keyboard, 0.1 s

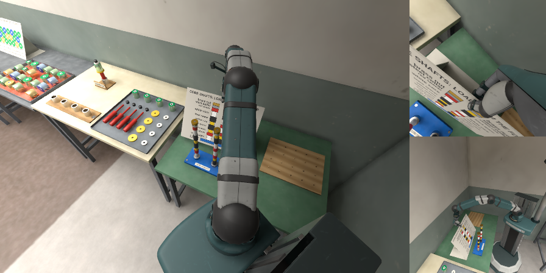R 99 639 747, -24 80 -55, 32 60 73, 0, tips 15 37 124, 21 48 125, 3 50 124. Base. Head -36 52. Camera 1645, 0 78 62, 100 0 0

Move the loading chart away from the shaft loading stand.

> d9 r13 s5
